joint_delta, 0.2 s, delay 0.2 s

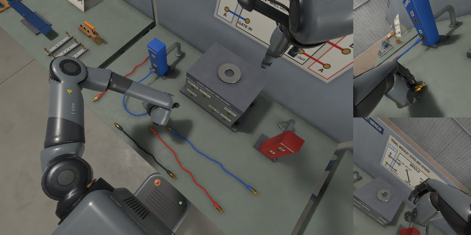R joints 125 45 -79 60 -86 89 -137, 591 5 553, 0 0 -100, 100 0 0, 30, tips 17 24 124, 26 70 125, 6 70 125, -13 40 67. L joints 78 71 -105 110 -128 84 -33, 463 323 21, 10 5 -99, -20 -98 -7, 21, tips 17 -28 123, 25 -66 125, 6 -66 125, -13 -40 67. Torso joints 715. Base. Camera 250 6 871, 27 21 -94, 63 -78 0

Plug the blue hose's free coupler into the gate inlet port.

R499496499495500499498501t500500500i500500500m500500500r500500499 L492493499490495493502501t500500500i500500500m500500500r500500500 B500500500
